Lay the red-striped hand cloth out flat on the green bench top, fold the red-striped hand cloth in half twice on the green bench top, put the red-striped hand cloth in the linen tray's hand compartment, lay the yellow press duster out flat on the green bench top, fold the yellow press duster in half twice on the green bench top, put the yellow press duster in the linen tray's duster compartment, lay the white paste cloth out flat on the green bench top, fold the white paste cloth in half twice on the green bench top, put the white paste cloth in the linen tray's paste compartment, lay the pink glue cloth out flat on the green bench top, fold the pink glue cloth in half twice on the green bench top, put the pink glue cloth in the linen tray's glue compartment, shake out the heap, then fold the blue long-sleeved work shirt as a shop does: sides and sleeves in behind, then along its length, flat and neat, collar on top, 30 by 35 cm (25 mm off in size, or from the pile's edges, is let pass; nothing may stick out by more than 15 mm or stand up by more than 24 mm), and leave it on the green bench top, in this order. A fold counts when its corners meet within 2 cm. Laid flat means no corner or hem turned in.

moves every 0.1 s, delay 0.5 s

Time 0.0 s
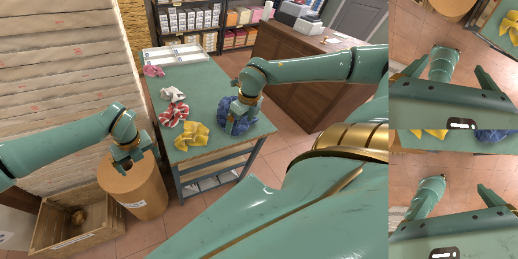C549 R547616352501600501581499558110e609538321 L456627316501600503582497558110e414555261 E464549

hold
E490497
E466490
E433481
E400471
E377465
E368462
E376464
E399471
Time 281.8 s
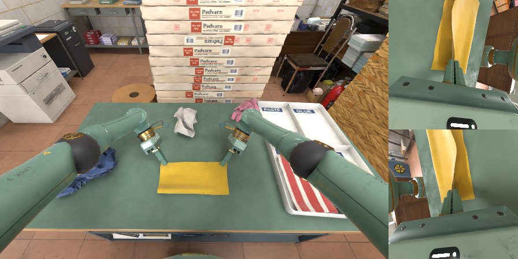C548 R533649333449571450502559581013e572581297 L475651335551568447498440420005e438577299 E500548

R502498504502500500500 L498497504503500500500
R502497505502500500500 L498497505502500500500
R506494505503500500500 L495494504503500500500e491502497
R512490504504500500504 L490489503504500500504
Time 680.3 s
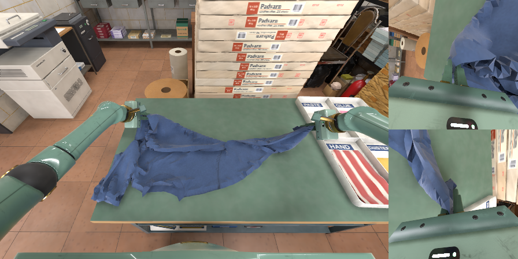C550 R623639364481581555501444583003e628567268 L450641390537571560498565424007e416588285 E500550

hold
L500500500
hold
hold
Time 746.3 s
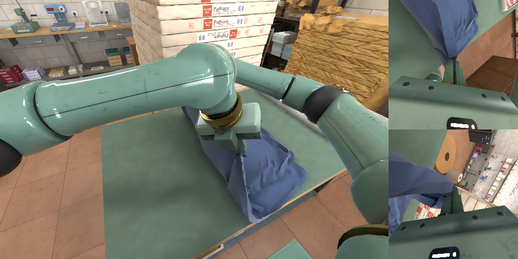C542 R490573402436549559437422496003e582553327 L531573312546587517586461466003e440535279 E475542

hold
hold
hold
hold
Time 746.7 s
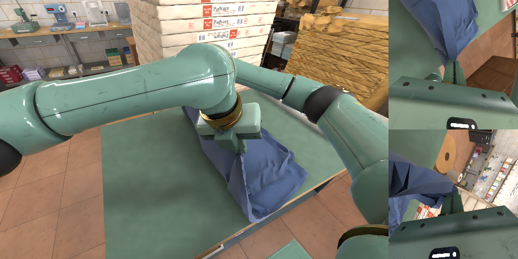C542 R490573402436549559437422496003e582553327 L531573312546587517586461466003e440535279 E475542

R491508496501500499500 L492509495
R481517492501499498500 L484518491501499500500
R476522490501499497500 L479521489
R477521490501499497500 L479520489501498501500
R480520490501500497500 L479521488
R480520489501500497500 L480521487501499501500
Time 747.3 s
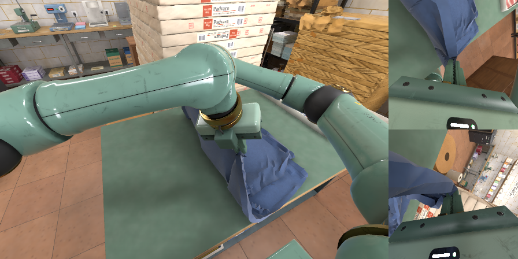C542 R490574402436549559437422496003e582553327 L531573312546587517586461466003e440535279 E475542

R478520489501499497500 L479521488501499500500
R477521490501499497500 L479520490501499500500
R478521491501499497500 L479521490501499501500
R479520491 L479522490501498501500
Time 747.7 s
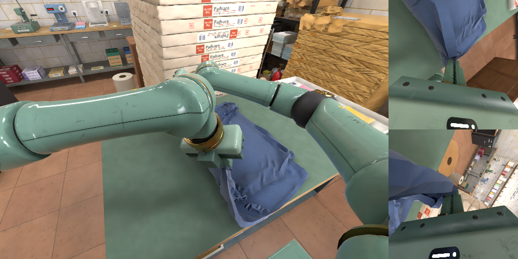C542 R480583398437551558434425494003e576556328 L522582307545587520587463467003e432539278 E475542

R479520490501499498500 L479522490
R479519490501499497500 L478521489500499500500
R478519489501499497500 L477519490500499501500
R478520488501499497500 L477518490500499501500
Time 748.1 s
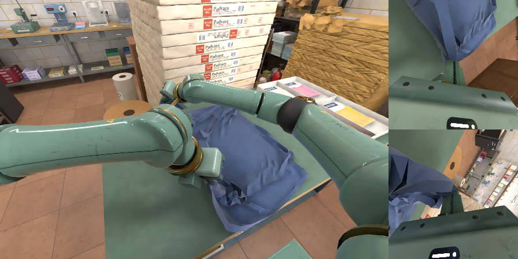C542 R471592394439553558431428493003e569561329 L513592303544587522587464467003e422544275 E475542

R477519488501499498500 L477518489500499501500
R477518489501499498500 L477519488500499501500e481515484
R476519489501499498500 L477520488500499502500
R476519489501499497500 L477520489
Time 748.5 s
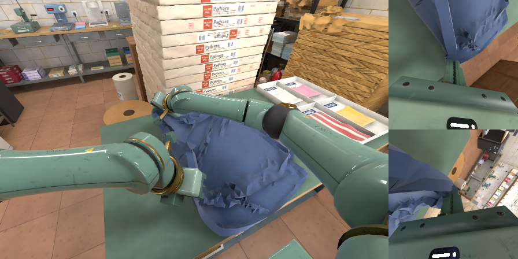C542 R461602389440556557428431491003e558566328 L503602298543587524588465469003e411551269 E475542

R477518489501499497500 L477519489500499501500
R477519488501499498500 L477519489500498501500
R477520488500498498500 L478520488
R478519488500498498500 L478520487499499501500
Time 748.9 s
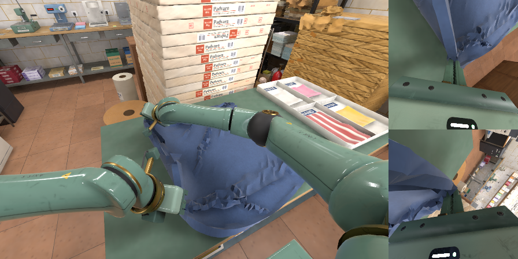C542 R452609385441557557426434489003e551569326 L494609294541588525589466470003e404556264 E475542

R479516489 L479517488499499501500
R480513490500500499500 L480515489499498501500
R480512491 L481514489
R480512491 L481514489499499500500
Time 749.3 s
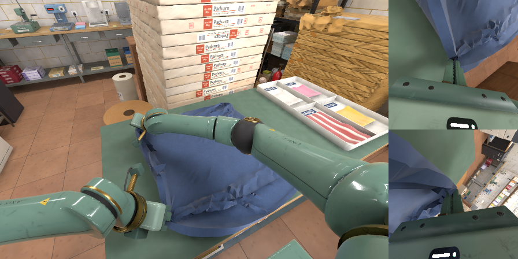C542 R441619380442559556424437487003e537573321 L483619289539588526590468472003e395562253 E475542

R480513491 L481513490498498500500
R482512491500500499500 L482512491
R489507494 L489507494
L496502497
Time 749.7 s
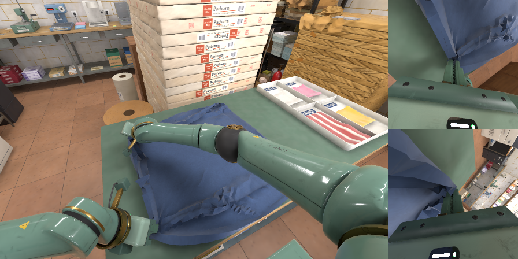C542 R433625376442560555423438487003e529574318 L475625285538589526591469474003e390565247 E475542

hold
hold
hold
hold
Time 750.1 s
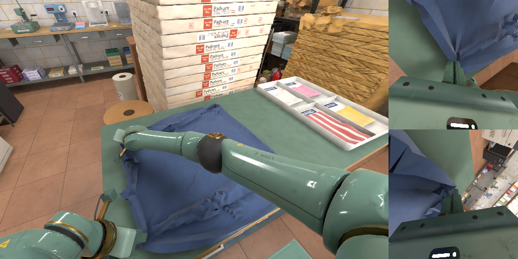C542 R425630373443561555422439487003e518575310 L467630281537589525592468476003e385567238 E475542

hold
E505509
E515524
E522535
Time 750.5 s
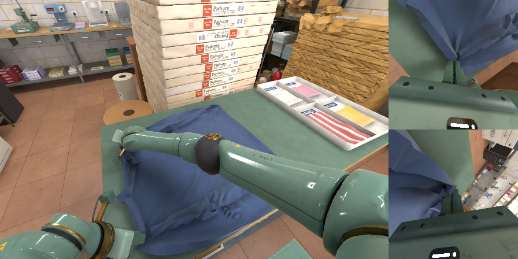C542 R425630373443561555422439487003e516575309 L467631281537589525592468476003e385567237 E475542

E519531
hold
hold
hold
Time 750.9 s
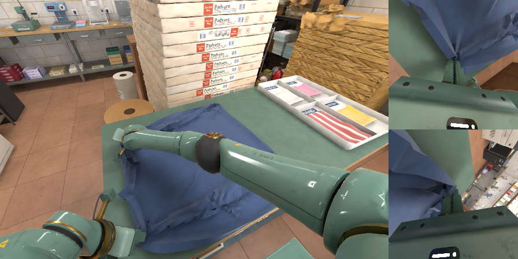C543 R426630373443561556422439488003e517574309 L467630282538589525592468475003e385567238 E476543

hold
hold
hold
hold
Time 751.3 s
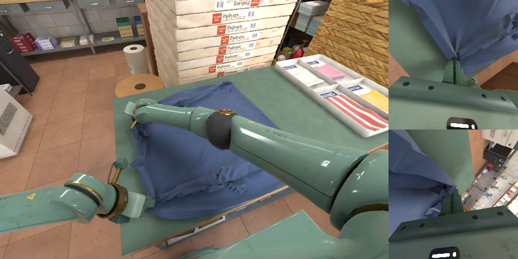C550 R437627380448561560421439494003e523572310 L471628286539589522589468468003e386564248 E480550

R499502498 L498504498
R499504497500500500515 L496508498500500501514
R499502498500500500506 L496506498500500501506
R499499499500500500508 L498501499500500500510
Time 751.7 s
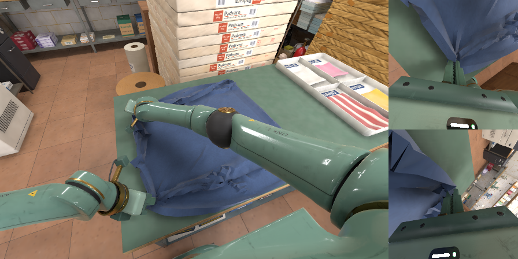C550 R438627380448561560421439494003e523572310 L472628286539589522589468468003e386564248 E480550

R500497500
R500497499500500500508 L500499500500500500509
R500497499 L500498500
R501496499 L499497500500500500503
R504489496 L498491499
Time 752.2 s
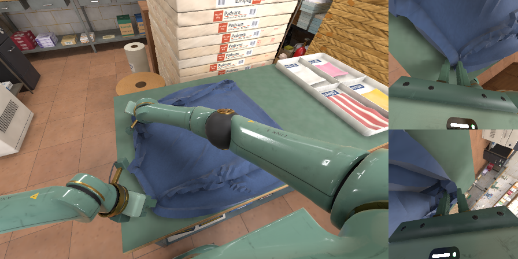C550 R438629380448561560421439494008e522572309 L470630285539590522590469468008e386565247 E480550

R507481492500500500505 L496484498
R509476490 L495480498
R509475489 L494479498500500500505
R509475489e522494512 L495480497
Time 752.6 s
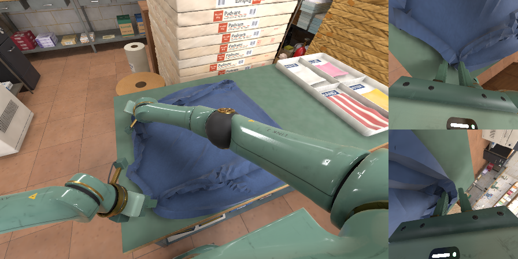C550 R437628380448561560421439494025e523572310 L470629285539589522589469468028e385565247 E480550

R509475489500500500505 L495481497
R510476490 L495480497
R509478491 L496481497
R505486494 L498489498
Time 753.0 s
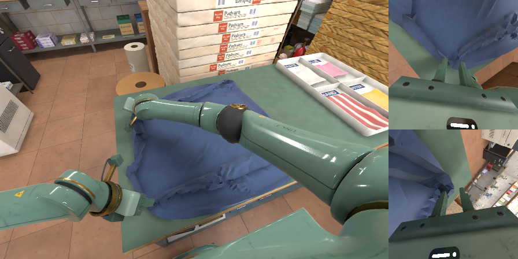C550 R440620376448561560421439494030e534572315 L468623285539589522589469468033e382560246 E480550

L499496499500500500505
hold
L500500500500500500497
hold
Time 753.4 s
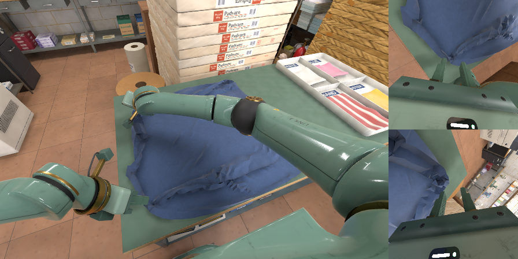C550 R444609372448561560421439494035e542570319 L466614284539589522589469468033e380554244 E480550

hold
hold
hold
hold
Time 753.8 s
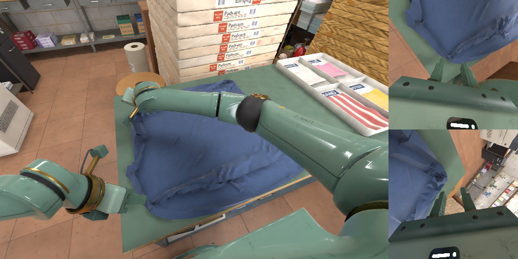C550 R445607371448561560421439494035e542569319 L465612283539589522589469468038e380553244 E480550

R500500500 L501500500
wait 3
R521493498495504501504 L489494500502504503505
R543486496491508502500 L478488501503509505503
R552484494489509502500 L474485502504511506500
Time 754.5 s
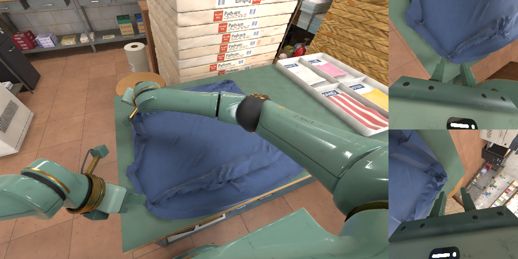C550 R445607371448561560421439494035e542569319 L466613283539589522589469468035e380553244 E480550

R550485492489509502500 L474485503504511506500
R549485493489510502500 L473486503504510505500
R550484493488510502500 L472487502504510506503
R550484493488510502500 L473487501504511506500
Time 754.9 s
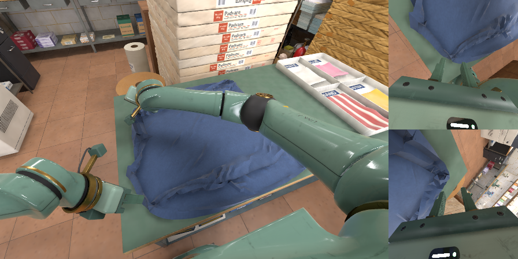C550 R454605370450564559422437502039e550569321 L461610284537590522588473462038e378550241 E480550

R550483494488510502506 L474486501504511506500
R549483494488509501500 L473486502504510506500
R549483493488509501500 L474487502504510506500
R549483493488510502500 L474487502504510506500
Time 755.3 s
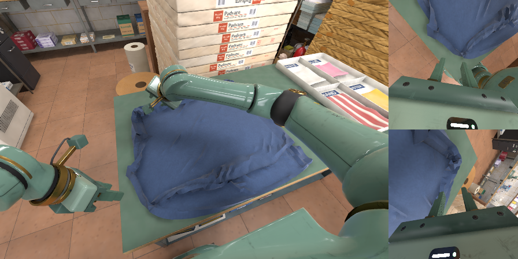C550 R474598367456571554426437523039e568567323 L449604285533592522583482447041e374545232 E480550

R549483493488510502500 L475487502503510506504
R550484493488510502500 L474486502503511506500
R551484493488509502500 L473486502504511506500
R550483492488509502500 L473486502504510506500
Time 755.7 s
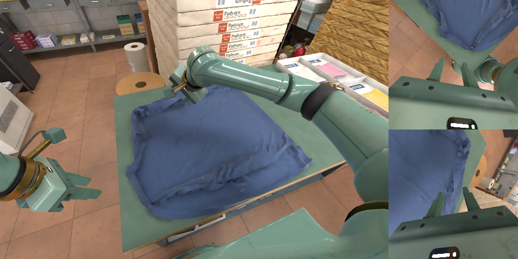C550 R492592365460578548432440541045e580563322 L440599286530593522576491435041e372542225 E480550

R549482492488510501505 L473486502504510506500
R549482492488510501500 L473486501504511506500
R549482493488509502500 L473486501504510506504
R549482492488509502500 L473485501504510506500
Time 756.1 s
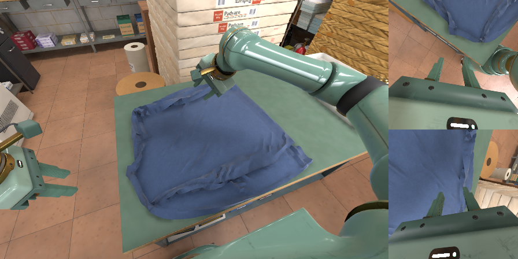C550 R516585362464585539442447562045e601554316 L427592287525594523563503422045e370539216 E480550

R550482491488510502500 L474485502504510506500
R550482492489510502500 L475486502504511506500
R547484492489509502500 L476486502504510505500
R530490495493506501500 L485491501502506503500
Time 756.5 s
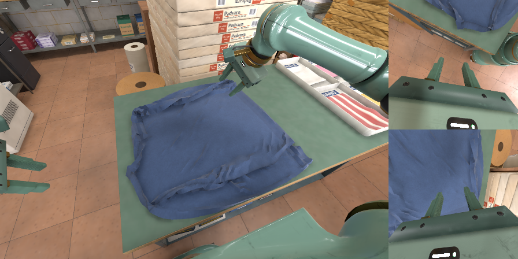C550 R533578359466589531452456575050e611549310 L417587288521594525551511415048e370538210 E480550

R512496498497502500500 L495497500501502502504
hold
L500500500500499500497
hold
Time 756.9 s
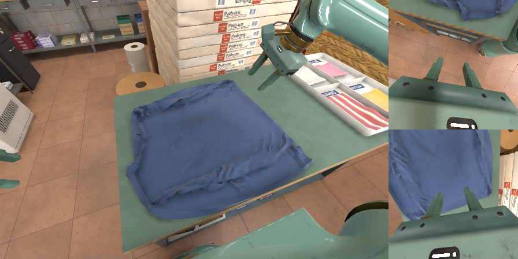C550 R556570355467592520466469589050e624542298 L405580289517594528534521408049e370537204 E480550

R500499499
hold
hold
hold
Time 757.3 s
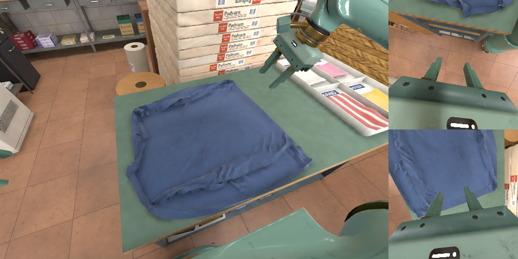C550 R559569355467593518467471590050e625541297 L404579289516594529532522408050e370537203 E480550

B500498500
B500491500
B500481500
B500471501
B500462501
B501455500
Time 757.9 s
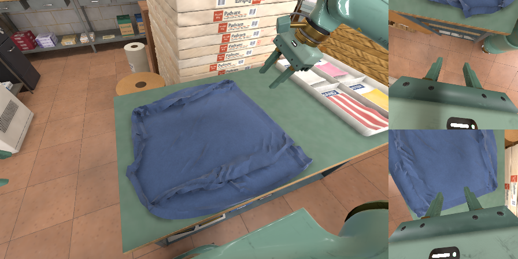C550 R559569355467593518467471590050e624541297 L404579289516594529533522408050e370537204 E480550

B501450500
B500447501
B500445501
B500446501
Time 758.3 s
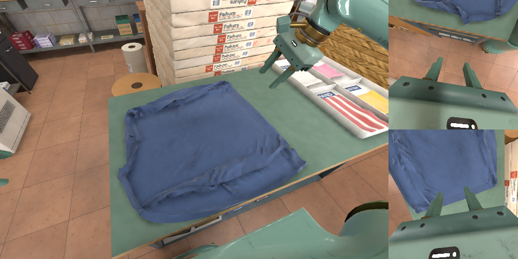C550 R559569355467593518467471590050e625541297 L404579289517594529533522408050e370537204 E480550

B501450501
B501456500
B500463500
B500472500
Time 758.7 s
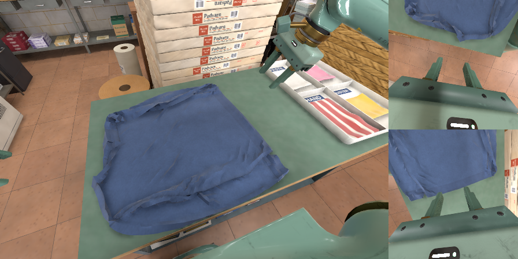C550 R559569355467593518467471590050e622541296 L404579289516594529533522408050e367537203 E480550

B500482500
hold
hold
hold
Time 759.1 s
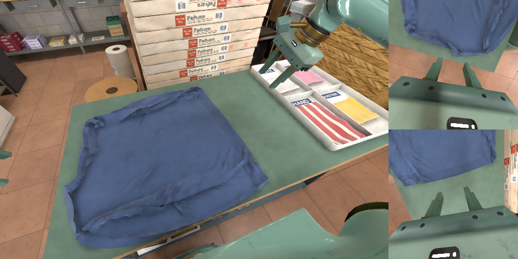C550 R559569355467593518467471590050e622541296 L404579289516594529533522408050e368537203 E480550

hold
hold
hold
hold
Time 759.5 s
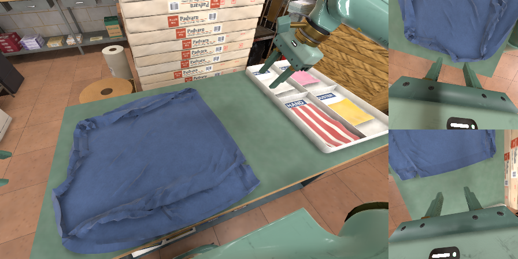C550 R559569355467593518467471590050e624541297 L404579289516594529533522408050e370537203 E480550

L500499499
R501495499e500498500 L501494499e501499499
R501487499e499492500 L501487499e501494500
R500478499e498487500 L500480499e501490500
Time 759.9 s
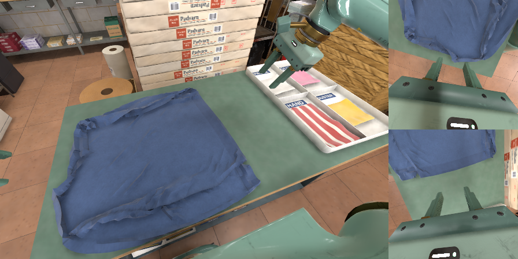C550 R559569355467593518467471590050e624541297 L404579289516594529533522408050e370537204 E480550

R500473499501500500500e497484501 L500474499e502487501
R500475499e497482500 L500475499e502484501
R500478499e498480499 L500477500e502482500
R500477500e498479500 L500477500e502482500
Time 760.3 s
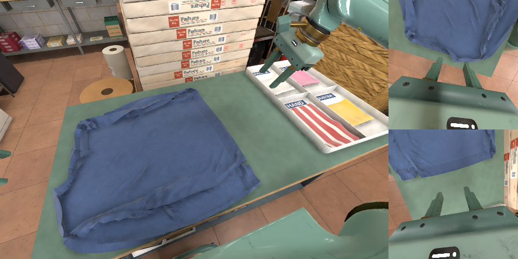C550 R559568355467593518467471590050e624542297 L404579289516594529533522408050e370538204 E480550

R500478500e498481500 L500479500e502484500
R500479500e498482500 L500480500e502484500
R500480500e498482500 L500480500e502484500
R500483500e498483500 L500482500e502485500
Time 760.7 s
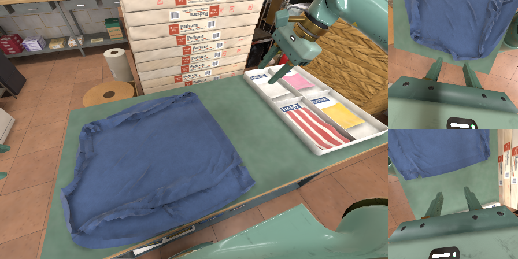C550 R558567358467593518467471590050e622544300 L403577292516594529533522408050e370541207 E480550

R500489500499500500500e499485499 L500488500e502488500
hold
L500500500
hold
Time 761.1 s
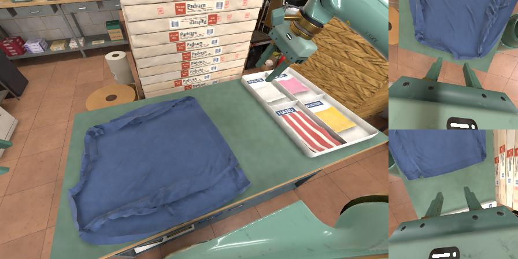C550 R557567361467593518467471590050e620545303 L402577295516594529533522408050e369543210 E480550

hold
hold
E504500
R500499500 E524500
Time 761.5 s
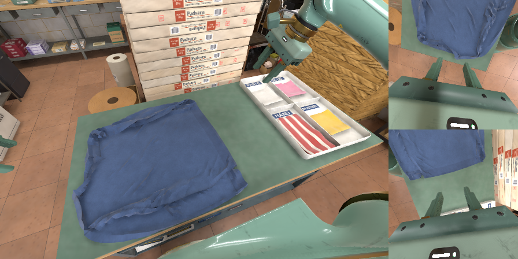C550 R556569362467593517467472590050e619545304 L401580297516594529533522408050e369544212 E480550

E551500
E573500
E574500
E553500
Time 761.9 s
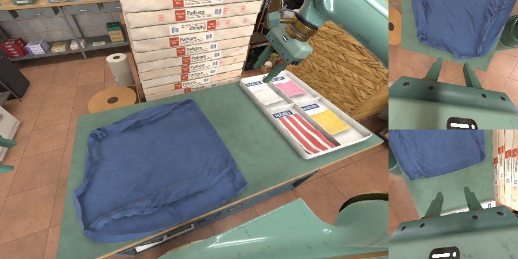C550 R557569362467593517467472590050e619545304 L401579297516594529533522408050e369544212 E480550

hold
hold
hold
hold
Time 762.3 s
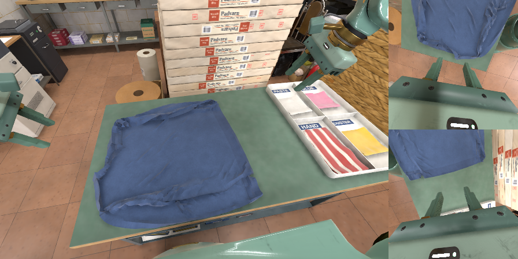C550 R583569349471593524487471595050e632545279 L417579317522594525513522403050e369544240 E492550

hold
hold
R500500500
R500504500 L500503500e500506501
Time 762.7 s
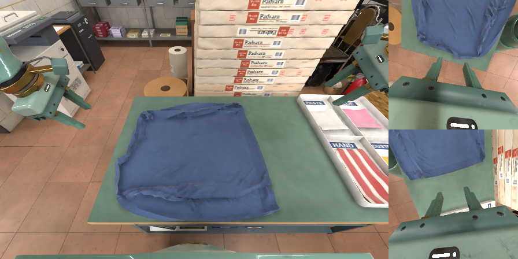C550 R598569337475593528500471596050e637545261 L430579328525594521499522403050e371544259 E500550

R500511500e500511501 L500510500e500514502
R500518500e501518501 L500519500e500522502
R500523500e501523501 L500524501e500525502
R500527500e502524500 L500527500e499525502
R500525500e502522500 L500525500500500500500e499524502
R500525500e502523501 L500525499e499525502
R500523500e502523501 L500523500e499524502
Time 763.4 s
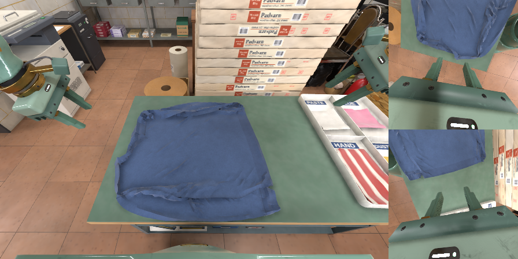C550 R599569336475593528500472596050e638547260 L430580327525594521499522403050e371547259 E500550

R500521499e502522501 L500521500e499523502
R500521499e502521501 L500521499e499522502
R500520499e502521501 L500520499e498522502
R500516499e502521502 L500516499e499522503
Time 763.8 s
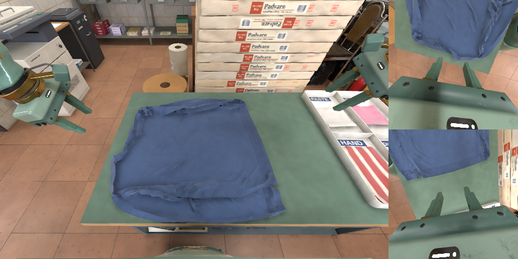C550 R599571334475593528500472596050e638546258 L430582325525594521499522402050e371547257 E500550

R500508499e501515502 L500509499e499516502
hold
L500499499
hold
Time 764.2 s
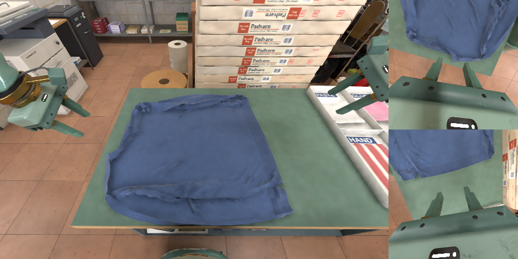C550 R598571330475593528500471596050e639547254 L430581321525594521499522402050e370548254 E500550

hold
hold
R500500499 L502510513498500500500
L504519526496500500500
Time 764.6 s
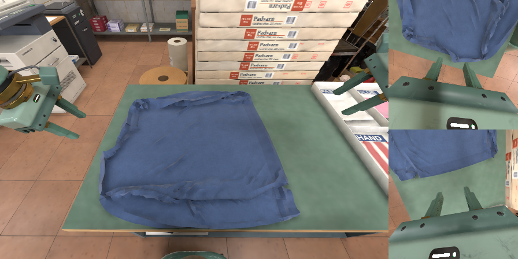C550 R599569328475593528500471596050e640545252 L430579319525594521499522402050e370546252 E500550

L504524532495500500500
L504523530495500500500
L504522529495501500500
L505522529495501500500
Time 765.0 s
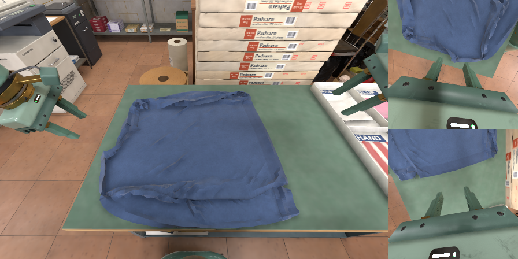C550 R599569328475593528500471596050e639545252 L430580320525594521499522402050e371548254 E500550

L505523530495500501500
L504524530495500501500
L503524529495500500500
L503524529495500500500
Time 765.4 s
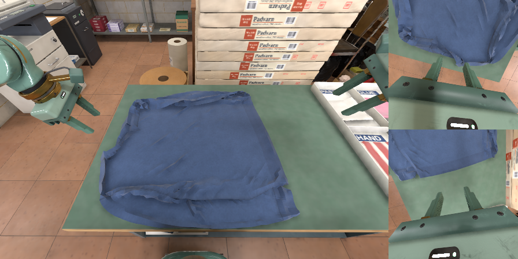C550 R599569328475593528500472596050e640545252 L432590332526596513499514401050e378555267 E500550

L503523530496500500500
L503521529496500501500
L502513518
L501504506
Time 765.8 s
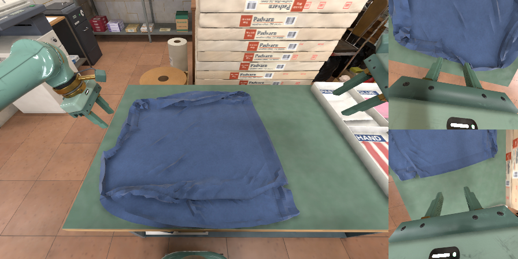C550 R599569328475593528500471596050e639545252 L434598344525597506498506400050e385559276 E500550

hold
hold
L506509502500500504503
L512519503500500507507
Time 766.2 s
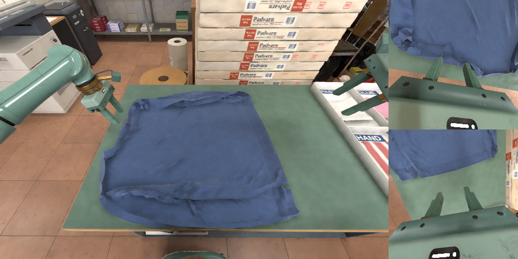C550 R599569328475593528500471596050e640545252 L435609356526597498498498400050e397563286 E500550

L515523502500500509500
L514523502501500510503
L515523503501500510500
L514522503500500509500
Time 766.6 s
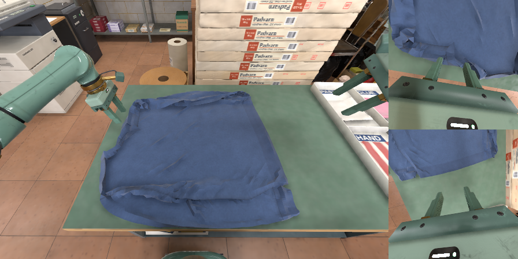C550 R599569328475593528500471596050e640545252 L435610358525597498498498400050e399563288 E500550

L509517502
L503512501
L500509500
L499509499
